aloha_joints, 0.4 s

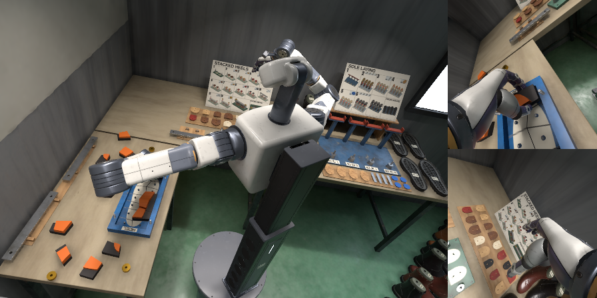R joints 72 62 -43 112 -112 95 -141, 538 -317 377, 0 0 -100, 100 0 0, 96, tips 15 -12 123, 21 106 124, 4 106 125, -13 107 122, -28 104 102. L joints 34 91 -77 126 40 -19 32, 360 328 46, 0 -3 -100, -86 51 -1, 38, tips 15 -20 124, 23 -73 125, 7 -74 125, -10 -43 56, -22 -42 51. Torso joints 757. Camera -471 631 1066, 57 -46 -68, -50 -85 16
[0.588, 1.592, -1.350, 2.198, 0.698, -0.340, 0.557, 0.40, 0.015, -0.020, 0.124, 0.023, -0.073, 0.125, 0.007, -0.074, 0.125, -0.010, -0.043, 0.056, -0.022, -0.042, 0.051, 1.262, 1.080, -0.742, 1.954, -1.961, 1.659, -2.463, 1.00, 0.015, -0.012, 0.123, 0.021, 0.106, 0.124, 0.004, 0.106, 0.125, -0.013, 0.107, 0.122, -0.028, 0.104, 0.102, 0.757]

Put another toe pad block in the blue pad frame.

[0.585, 1.585, -1.351, 2.186, 0.703, -0.335, 0.554, 0.24, 0.016, -0.036, 0.121, 0.023, -0.065, 0.123, 0.006, -0.065, 0.122, -0.010, -0.042, 0.056, -0.021, -0.041, 0.051, 1.263, 1.078, -0.743, 1.953, -1.962, 1.660, -2.463, 1.00, 0.015, -0.012, 0.123, 0.021, 0.106, 0.124, 0.004, 0.106, 0.125, -0.013, 0.107, 0.122, -0.028, 0.104, 0.102, 0.757]
